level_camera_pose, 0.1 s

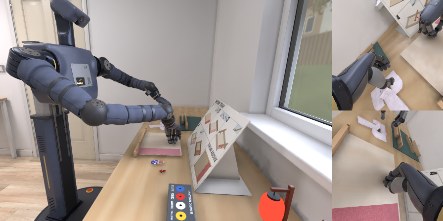R 29 384 853, 0 100 1, 40 -1 92, 0, tips 14 46 122, 21 50 125, 6 49 125, -12 51 122, -28 87 110. L -1 306 1090, 4 100 -1, -97 4 22, 34, tips 15 -22 124, 21 -71 125, 4 -71 126, -12 -72 122, -28 -74 109. Base. Camera 408, 0 24 97, 100 -2 0
R507596463500600501540499592000t500500500i500500500m500500500r500500500l500500500 L500576522504600499403504522034t500500500i500500500m500500500r500500500l500500500 B500500500

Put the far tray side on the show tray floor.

R507599463500600500540500592000t506528483i498481491m499492495r500501500l500501500 L509577526504600499403504522033i500499500m500499500
